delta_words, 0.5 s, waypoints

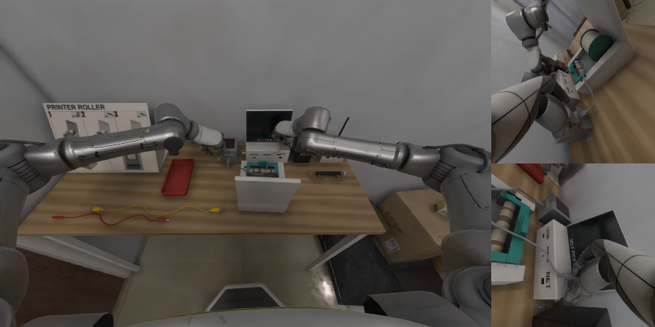R 167 498 566, 21 93 31, -79 -2 61, 3, tips 17 37 122, 19 63 124, 7 48 67, -11 47 60. L -120 483 487, -2 94 34, -100 0 -5, 12, tips 15 -30 134, 16 -70 135, 7 -47 80, -11 -43 72. Base. Head -3 48. Camera 1459, 0 75 67, 100 0 0

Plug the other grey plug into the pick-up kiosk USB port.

R left 2 down 21 away 4 ccw 1 close 3t498509497i501493497m500500500r500500500 L right 0 open 1t500500500i500499500m500500500r500501500 B500500500
